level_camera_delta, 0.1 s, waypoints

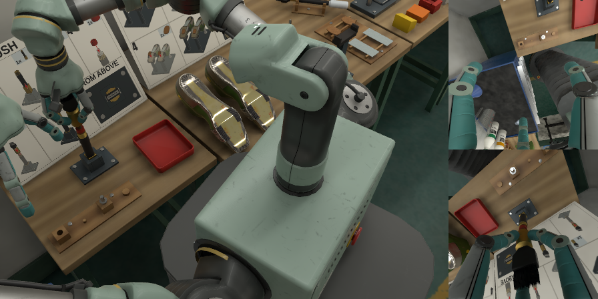R -334 709 664, 0 100 -1, -94 0 35, 21, tips 0 -16 146, 15 9 146, -19 10 147. L -329 559 411, 0 100 0, 56 0 83, 142, tips 0 82 147, 71 -41 147, -71 -41 147. Base. Camera 895, -1 78 62, 100 1 0

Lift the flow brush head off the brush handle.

R500490500500500500486t500504498i494499498m509494496 L501501501500500500500 B500500500
